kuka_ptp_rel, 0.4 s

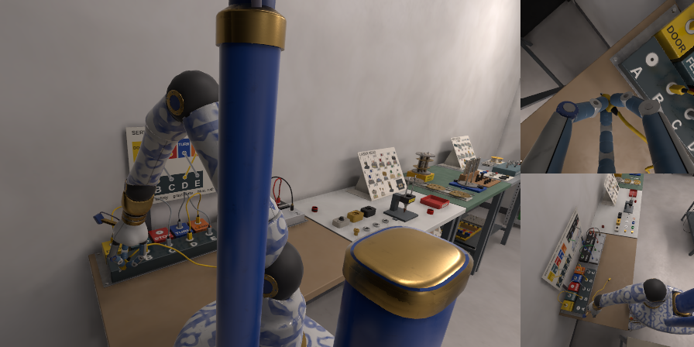R joints -36 24 -17 119 29 24 65, 487 187 113, 24 18 -95, 38 -92 -8, 8, tips 0 -7 145, 13 6 146, -13 5 146. Torso joints 578. Base. Camera -272 291 611, 76 -57 -30, -58 -81 6

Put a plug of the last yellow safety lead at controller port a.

PTP_REL {A1 -18.25, A2 19.52, A3 -18.63, A4 -21.10, A5 -21.52, A6 9.47, A7 15.90}
GRIP(0.0)
SET_middle({middle_x 0.9, middle_y 0.3, middle_z -0.8})
